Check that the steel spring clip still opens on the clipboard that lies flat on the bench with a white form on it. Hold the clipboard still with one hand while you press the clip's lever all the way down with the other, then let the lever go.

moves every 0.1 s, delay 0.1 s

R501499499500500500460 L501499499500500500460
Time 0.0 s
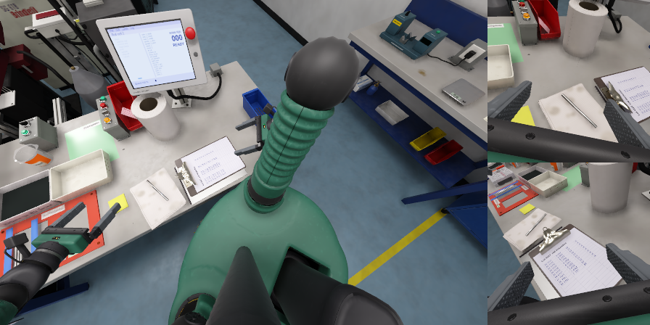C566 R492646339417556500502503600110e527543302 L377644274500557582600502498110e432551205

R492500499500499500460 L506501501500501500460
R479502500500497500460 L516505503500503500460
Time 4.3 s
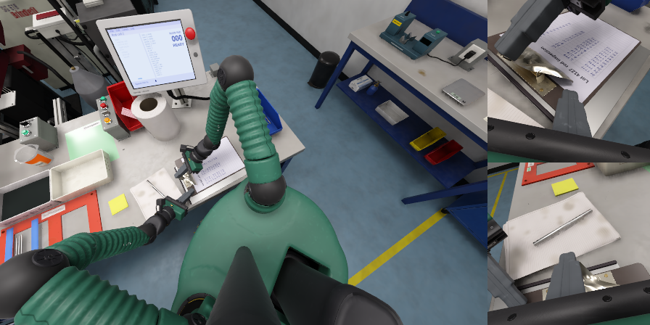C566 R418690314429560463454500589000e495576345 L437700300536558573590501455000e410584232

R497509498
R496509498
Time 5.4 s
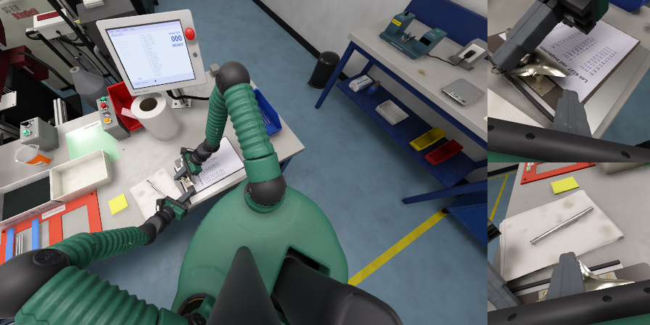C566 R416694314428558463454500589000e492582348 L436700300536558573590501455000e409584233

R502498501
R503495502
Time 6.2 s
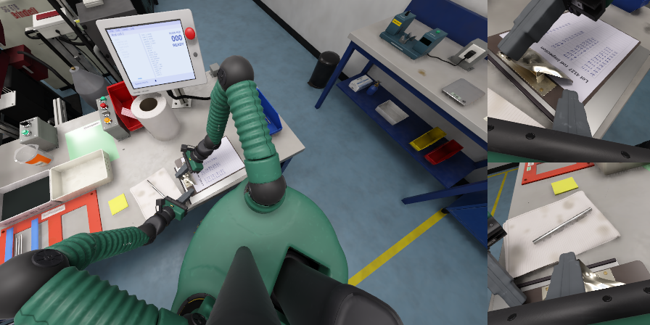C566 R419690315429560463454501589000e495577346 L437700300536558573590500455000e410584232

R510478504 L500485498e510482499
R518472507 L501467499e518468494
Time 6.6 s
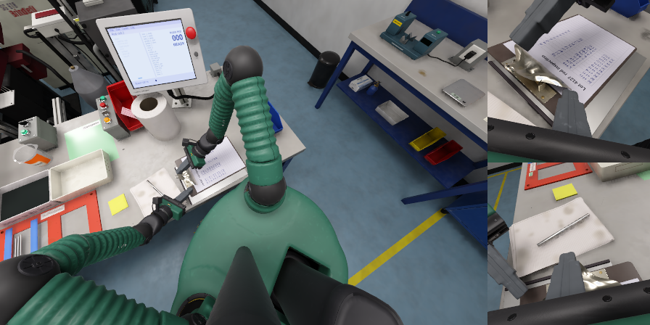C566 R424681317429560464455500589000e500568340 L437691299536559572590500456000e415577230

hold
hold
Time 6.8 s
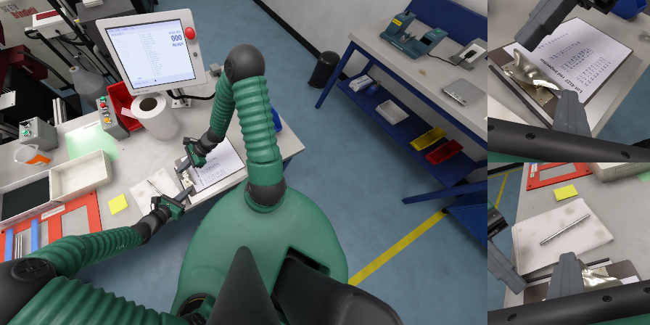C566 R424680317429560464455500589000e500567339 L437690299535559572590500456000e415574230

hold
hold
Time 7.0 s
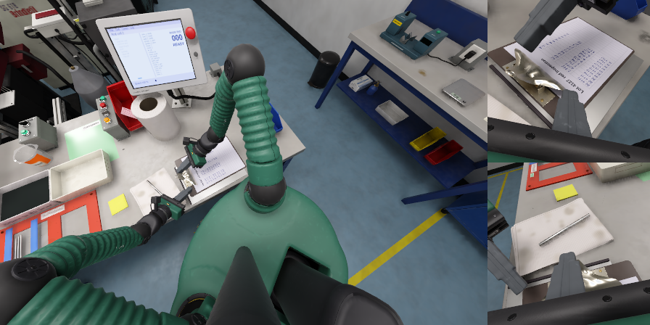C566 R424681317429560463454501589000e501567339 L437691299536559572590500456000e416574230

R508488508500500501540 L496488488501500500540
R515478518500500501540 L490478477502500499540
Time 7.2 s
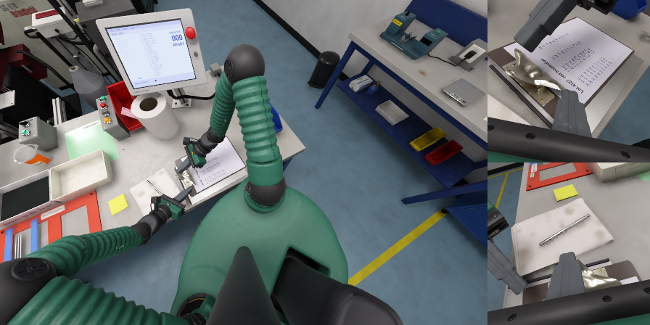C566 R425680317429560463454501589000e501567339 L437690299536559572590500456000e416574230

R521470525499500502540 L485470469502500499540
R525467527498500503540 L483467464503501499540
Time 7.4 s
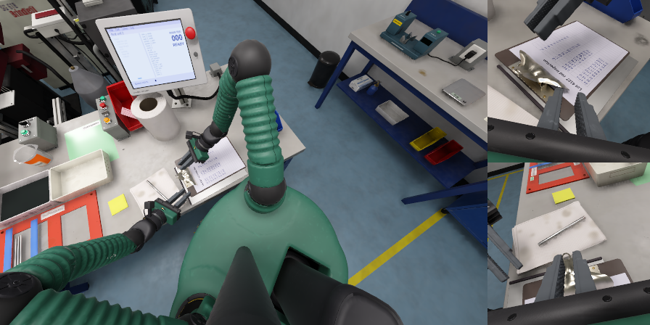C566 R428675323428559463455500589022e504563336 L434685293536558573590500456028e417570225

R524469526499500502540 L484469467503501498540
R519475521499499502540 L487475474502500498540
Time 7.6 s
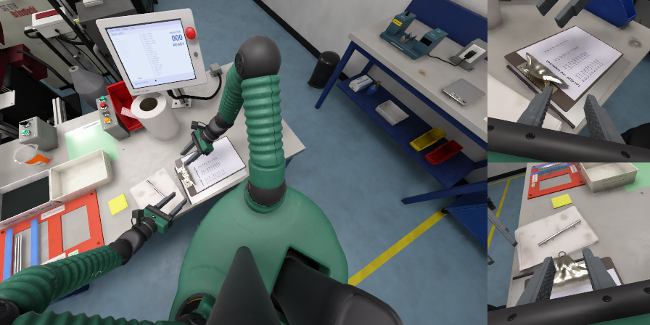C566 R434668329427557463455500589051e508559333 L430677286536556574590501456056e419565219

R510486512499499501540 L493485485501500499540
R503495504499500500538 L498495494500501499532
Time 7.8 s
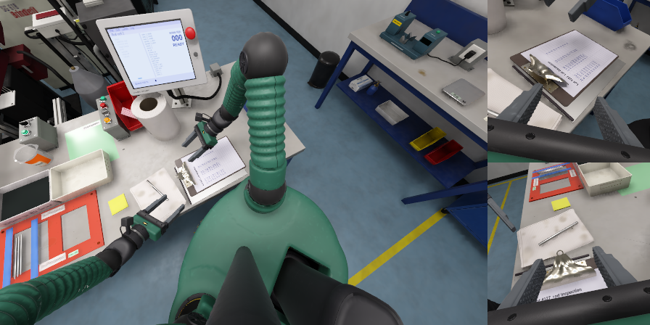C566 R437663334427556462454500589079e510556330 L428673281536555575590500456085e420561215

L500499499
hold
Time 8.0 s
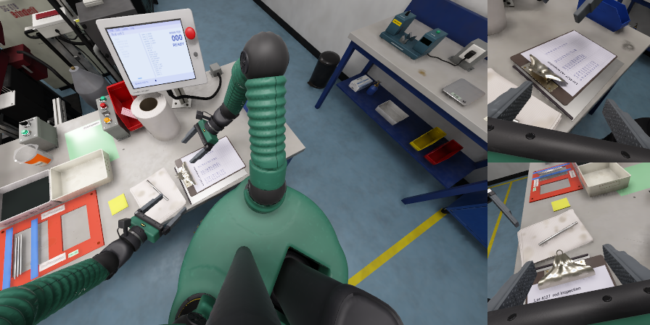C566 R437663334427556462454501589108e511556330 L428673281537555575590500455110e421560214

hold
hold
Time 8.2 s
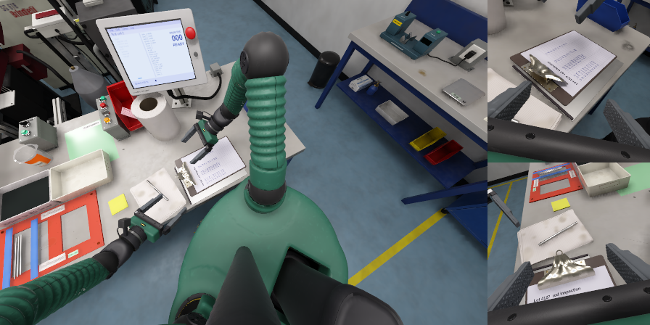C566 R437663334427556462454501589110e511556329 L428673281538555574589499455110e421561214

hold
hold
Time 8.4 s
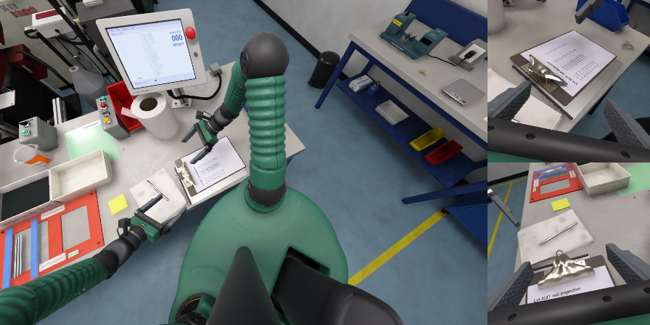C566 R437663334427556462454501589110e511556330 L428673281538555574589499455110e421561214

hold
hold
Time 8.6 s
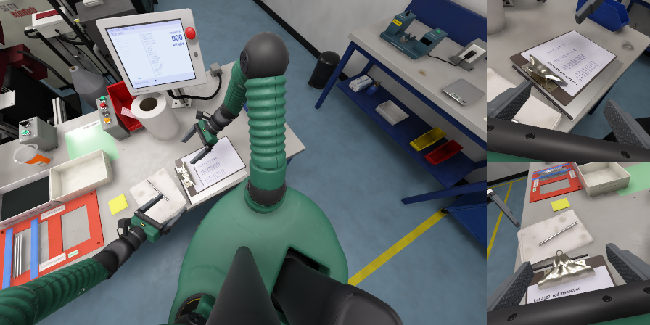C566 R437663334427556462454501589110e511556330 L428673281538555574589499455110e421561214

hold
hold
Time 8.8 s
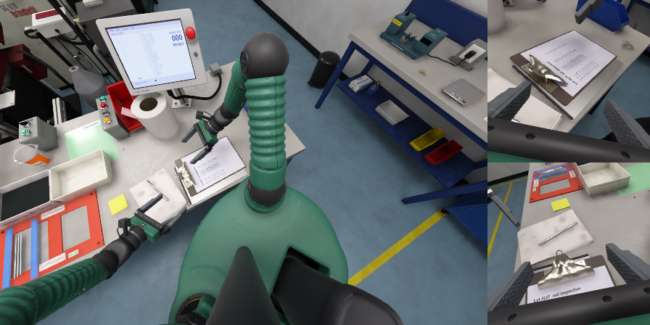C566 R437663334427556462454501589110e511556330 L428673281538555574589499455110e421561214

hold
hold
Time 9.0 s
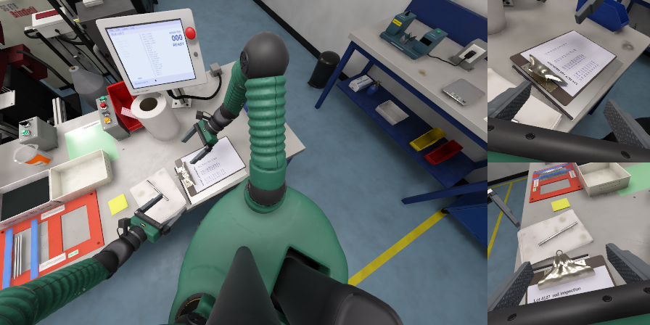C566 R437663334427556462454501589110e511556330 L428673281538555574589499455110e421561214

done
